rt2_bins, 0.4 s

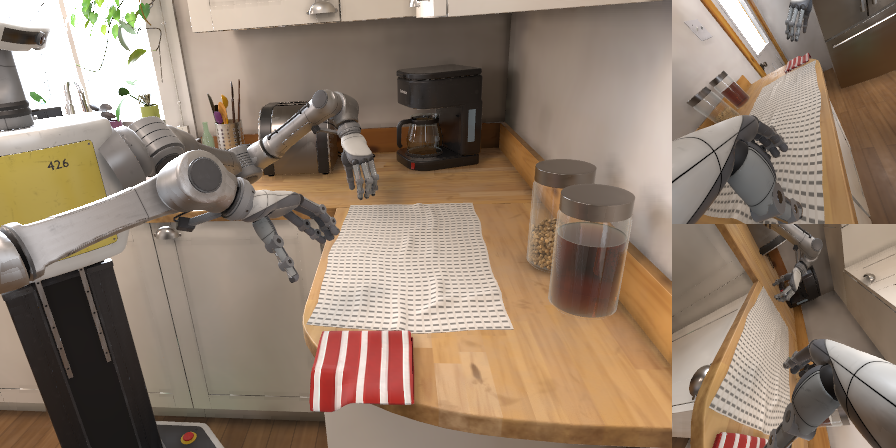R 513 319 138, 41 34 -85, -42 89 15, 104, tips 9 -10 133, 25 112 135, 7 113 135, -11 113 131. L 169 717 74, 1 -1 -100, -96 29 -2, 71, tips 11 -7 134, 25 -94 135, 6 -95 135, -11 -95 131. Camera 1133 -75 492, -74 55 -38, 62 78 -7

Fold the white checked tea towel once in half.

0 119 96 104 78 194 73 0 128 128 128 128 128 128 128 128 128 128 128 128 128 128 128 128 128 128 80 128 128 128 128 128 128 128 128 128 128 128 128
